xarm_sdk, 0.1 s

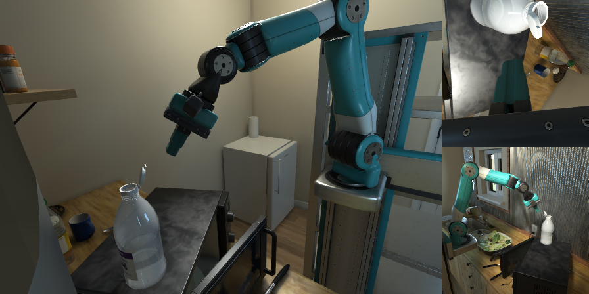R 668 -360 515, 49 -29 -82, 65 -50 57, 0. Camera 932 2 654, -72 -62 -31, -64 77 -6
arm.set_servo_cartesian([668.1, -359.6, 514.7, 145.3, -3.4, 54.8])
arm.set_gripper_position(0)

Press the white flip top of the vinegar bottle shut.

arm.set_servo_cartesian([683.9, -347.0, 494.4, 143.2, -0.4, 55.4])
